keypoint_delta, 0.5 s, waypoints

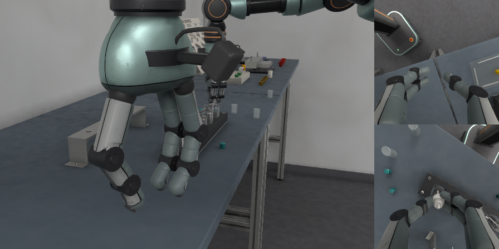R 74 231 1074, 0 100 1, 23 1 -97, 12, tips 0 -14 145, 12 14 146, -12 16 146. L -31 151 326, 0 100 0, -64 0 -77, 26, tips 0 22 146, 12 -21 146, -12 -21 147. Base. Camera 1164, 0 28 96, 100 0 0

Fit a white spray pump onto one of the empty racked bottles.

R502501499525501480478501519t500516493i500489496m500485494 L500500500496500497502500504t500501500i500500500m500499500 B500500500
